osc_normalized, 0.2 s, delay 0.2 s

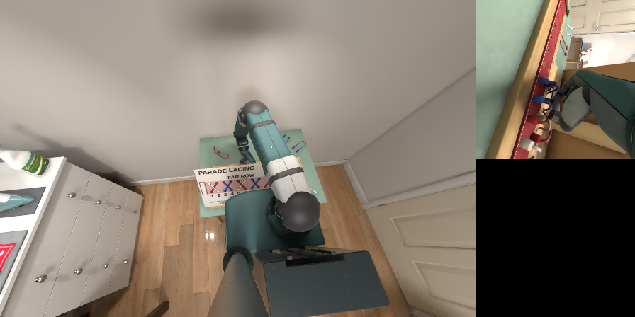R 373 87 48, -57 41 -72, -58 -82 0, 0, tips 15 39 105, 19 50 108, 7 45 63. Base. Head -6 63. Camera 3 167 965, 45 -4 -89, -10 -100 0

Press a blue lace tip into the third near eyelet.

[-0.006, 0.009, -0.008, 0.000, 0.000, 0.000, 1.00, 0.000, 0.000, 0.000, 0.000, 0.000, 0.000, 0.000, 0.000, 0.000, 0.000, 0.000, 0.000, 0.000, 0.000]
